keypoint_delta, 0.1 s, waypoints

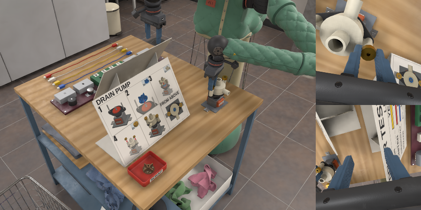R -22 617 1168, 0 100 0, -71 0 71, 55. L 248 807 1065, 0 100 0, -53 0 -85, 25. Base. Camera 948, 0 65 76, 100 0 0

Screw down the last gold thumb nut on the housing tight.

R500500500500499500499499499 L500501499491501525511501477 B500500501
